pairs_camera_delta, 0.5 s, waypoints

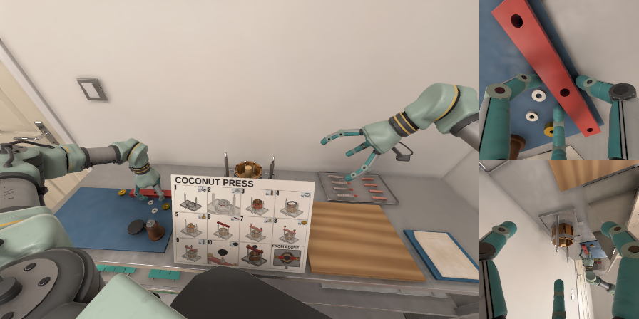R 322 -9 555, -50 48 72, -75 17 -64, 130, tips 0 -73 147, 63 36 147, -63 36 147. L -368 153 767, 0 76 65, 5 -65 76, 56, tips 0 36 146, 32 -18 146, -31 -18 146. Base. Head 26 40. Camera 638, 0 -76 -65

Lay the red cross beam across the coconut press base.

R: position x=+0 y=+0 z=+0 grip=-1 thumb thumb_x=+0 thumb_y=+0 thumb_z=-1 index index_x=+0 index_y=+0 index_z=+0 middle middle_x=+1 middle_y=+0 middle_z=+0 | L: position x=+0 y=+0 z=+0 grip=-15 thumb thumb_x=+0 thumb_y=-5 thumb_z=-1 index index_x=-6 index_y=+3 index_z=-1 middle middle_x=+5 middle_y=+3 middle_z=-1 | base forward=+0 left=+0 turn_left=+0.0
